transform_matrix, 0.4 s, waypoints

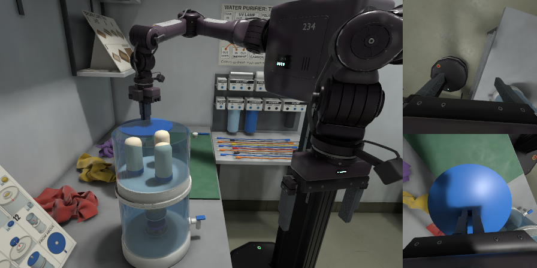R 483 -339 1053, 1 1 -100, -52 85 0, 9. L 383 298 1046, -1 0 -100, 94 -33 0, 110. Base. Camera 726 469 1322, -48 -80 -36, -86 50 3
right matrix: -0.853 -0.521 0.007 0.483 -0.521 0.853 0.008 -0.339 -0.010 0.003 -1.000 1.053; gripper: 0.009
left matrix: 0.333 0.943 -0.005 0.383 0.943 -0.333 -0.003 0.298 -0.004 -0.004 -1.000 1.046; gripper: 0.110
base: 0.000 0.000 0.000

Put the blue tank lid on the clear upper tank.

right matrix: -0.849 -0.529 0.007 0.517 -0.529 0.849 0.000 -0.249 -0.006 -0.004 -1.000 1.165; gripper: 0.000
left matrix: 0.333 0.943 -0.005 0.383 0.943 -0.333 -0.004 0.299 -0.006 -0.003 -1.000 1.046
